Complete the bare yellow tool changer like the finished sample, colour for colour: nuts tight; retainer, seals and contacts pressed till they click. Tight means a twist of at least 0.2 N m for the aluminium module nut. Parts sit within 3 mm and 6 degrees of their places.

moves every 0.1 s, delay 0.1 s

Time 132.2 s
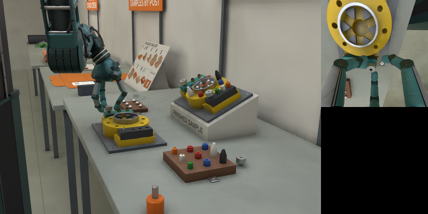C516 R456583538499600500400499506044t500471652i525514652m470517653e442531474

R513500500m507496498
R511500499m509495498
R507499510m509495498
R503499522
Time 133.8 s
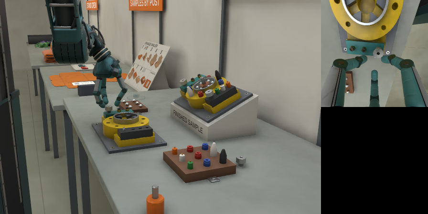C516 R454583550500600500400500507040t500471652i523513652m475514652e441527485

R504499480500482500500i503502501
R502499492500466500500
R501500499500458500500
R500500500500457500500
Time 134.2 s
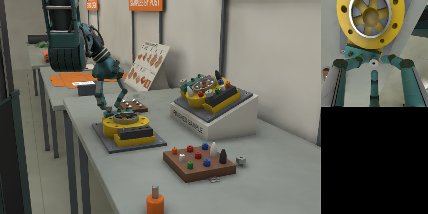C516 R455582543500600500402500481041t500471652i525514652m475514652e442531474

R500500500500456500500
R500500500501456500500
R500500499501457500500
R501500499501460500500
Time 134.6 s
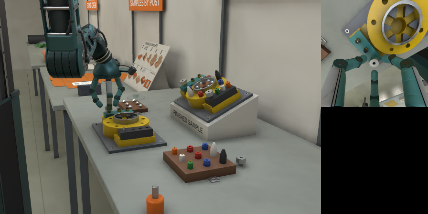C516 R455582543500600500434500425041t500471652i525514652m475514652e443533464

R501501500501475500500
R501502500500491500500t500502500i498499500m502499500
R500502500t500504500i496498500m504498500
R500502500t500504500
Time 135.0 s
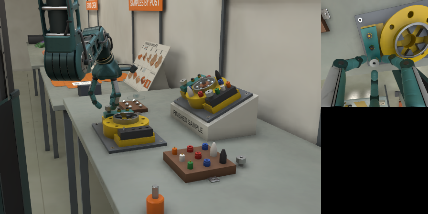C516 R455582543500600500468500405041t500471652i525514652m475514652e444534461

Rt500504500i496498500m504498500
Rt500504500i496498500m504498500
Rt500504500i496498500m504498500
Rt500504500i496498500m504498500
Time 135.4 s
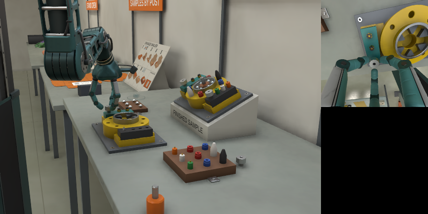C516 R455583543500600500468500405031t500476652i521512652m480512652e444534461

Rt500504500i496498500m504498500
Rt500499500i496498500m504498500
Rt500499500i498499500m504498500
Ri501500500m502499500
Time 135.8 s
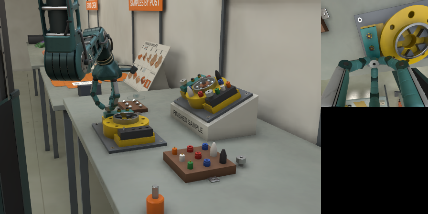C516 R455583543500600500467500405023t500479653i517510653m484509653e444534461

Rt500511496i487493493m512493493
Rt500520491i477487486m522487486
Rt500518492i479488487m520488487
Rt500519490i477487485m523487485
R500499500501502500500
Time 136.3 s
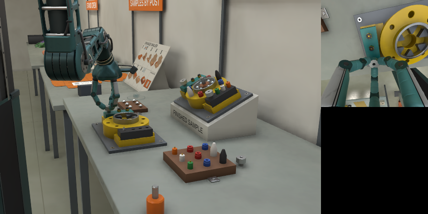C516 R455583542500600500467500405019t500481652i515509652m486508652e444534461

R500499500501512500500
R500499501500524500500
R500499501499529500500
R500499501500530500500
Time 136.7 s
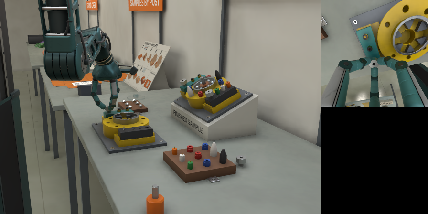C516 R455583542499600501451500413018t500481652i515509651m486508652e444534461

R500499500500530500500
R501499500500530500500t500522488i475486483m525486482
R501499501499530500500t500525486i473485480m527484479
R501499501499530500500t500527485i470483478m530483476
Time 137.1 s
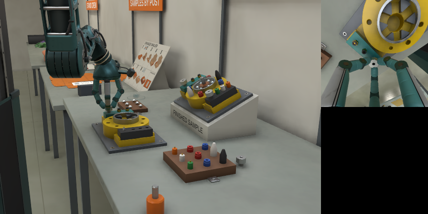C516 R455583543499600501418500442018t500480652i514508651m486508652e443533466

R501499500500530500500t500527484
R501499500500529500500
R501499500499522500500i471484479
R502499500499515500500
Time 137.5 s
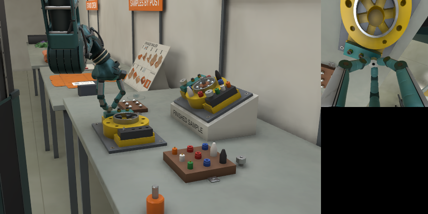C516 R455583543500600501402500482017t500480652i513508651m487508651e442531473

R502499499499512500500
R500500499500499500500
hold
hold
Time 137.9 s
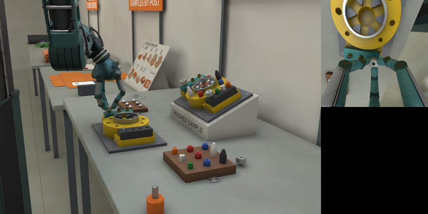C516 R455583543500600501400500494017t500480652i514508651m487508651e441531476

Ri472484479m529483478
hold
Rt500523488i477487484m524485483
R501500500t500509496i490495495m510494495
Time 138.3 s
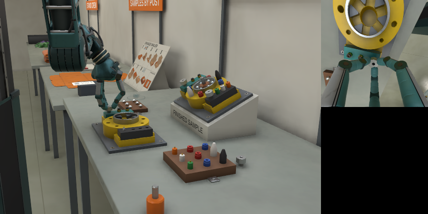C516 R455583543500600501400500492017t500480652i513508651m487508651e441531475

R501501500t500499500i500500501m499500500
Rt500499500i501500500
Rt500498500i501501500m499501500
Ri502501499m499501499
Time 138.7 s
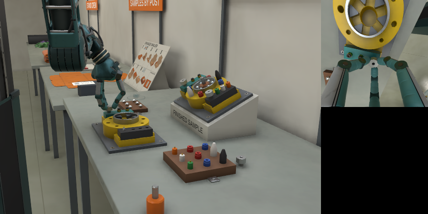C516 R455583543500600501400500492021t500478652i515509652m485509652e441531476

R501499500t500495500i505503500m495503500
R502491498t500492500i510506500m490506500
R505481496500502500500t500495500m490506501
R517480487500509500500i506503501m494504501
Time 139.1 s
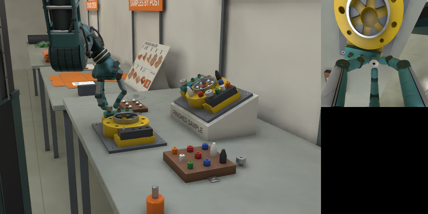C516 R455582543500600501400500493031t500473652i520511652m481511652e442531475

R530485477500516500500
R539492469500520500500
R542497466499522500500
R544501465499523500500
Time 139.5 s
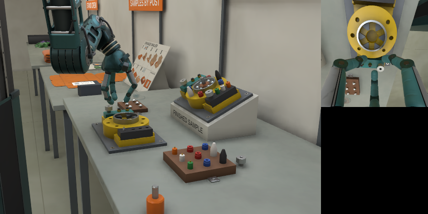C516 R467575534500600501401500513042t500471652i526515652m474515653e445532471

R544503465499523500500
R543503466499523500500
R543503465499523499500
R544503466499523499500
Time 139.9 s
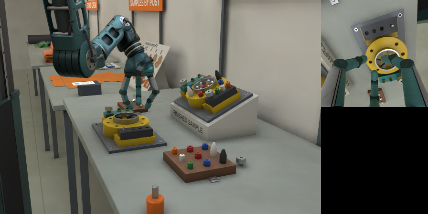C516 R486576519499600500411499546042t500471652i526515652m474515653e448533466

R545503466499523499500
R544503466499523499500t500499500
R544502466499523499500
R544502466499523499500
